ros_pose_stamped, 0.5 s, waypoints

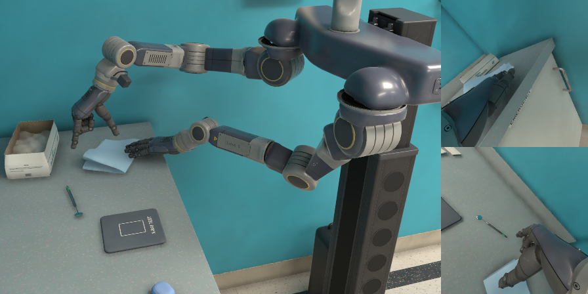R 587 -251 1012, -10 -2 -99, 97 20 -10, 70, tips 15 -11 123, 15 104 124, 6 43 74, -10 39 65, -21 38 59. L 405 -357 844, 19 -24 -95, -75 59 -30, 30, tips 56 -104 74, 26 -144 97, 4 -154 101, -18 -145 97, -39 -120 89. Camera 604 929 1584, -26 -85 -46, -96 29 1
right_pose: {position: {x: 0.5866, y: -0.2507, z: 1.0119}, orientation: {x: -0.629, y: -0.776, z: 0.041, w: 0.032}}
right_gripper: {position: 0.0698}
right_thumb: {thumb_x: 0.0149, thumb_y: -0.0109, thumb_z: 0.1232}
right_index: {index_x: 0.0151, index_y: 0.1044, index_z: 0.1241}
right_middle: {middle_x: 0.0063, middle_y: 0.0435, middle_z: 0.0744}
right_ring: {ring_x: -0.0098, ring_y: 0.0391, ring_z: 0.0652}
right_little: {little_x: -0.0210, little_y: 0.0381, little_z: 0.0585}
left_pose: {position: {x: 0.4047, y: -0.3573, z: 0.8436}, orientation: {x: -0.426, y: 0.891, z: -0.152, w: 0.036}}
left_gripper: {position: 0.0303}
left_thumb: {thumb_x: 0.0557, thumb_y: -0.1037, thumb_z: 0.0742}
left_index: {index_x: 0.0264, index_y: -0.1440, index_z: 0.0966}
left_middle: {middle_x: 0.0043, middle_y: -0.1541, middle_z: 0.1011}
left_ring: {ring_x: -0.0179, ring_y: -0.1453, ring_z: 0.0974}
left_little: {little_x: -0.0391, little_y: -0.1195, little_z: 0.0894}

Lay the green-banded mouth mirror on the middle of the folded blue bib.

right_pose: {position: {x: 0.6034, y: -0.2351, z: 0.9969}, orientation: {x: -0.635, y: -0.771, z: 0.032, w: 0.025}}
right_gripper: {position: 0.0346}
right_thumb: {thumb_x: 0.0159, thumb_y: 0.0144, thumb_z: 0.1085}
right_index: {index_x: 0.0152, index_y: 0.0793, index_z: 0.1093}
right_middle: {middle_x: 0.0063, middle_y: 0.0435, middle_z: 0.0745}
right_ring: {ring_x: -0.0098, ring_y: 0.0397, ring_z: 0.0663}
right_little: {little_x: -0.0211, little_y: 0.0387, little_z: 0.0597}
left_pose: {position: {x: 0.4036, y: -0.3564, z: 0.8385}, orientation: {x: -0.428, y: 0.892, z: -0.141, w: 0.031}}
left_gripper: {position: 0.0152}
left_index: {index_x: 0.0263, index_y: -0.1440, index_z: 0.0967}
left_middle: {middle_x: 0.0035, middle_y: -0.1451, middle_z: 0.1105}
left_ring: {ring_x: -0.0178, ring_y: -0.1452, ring_z: 0.0975}
left_little: {little_x: -0.0396, little_y: -0.1203, little_z: 0.0874}
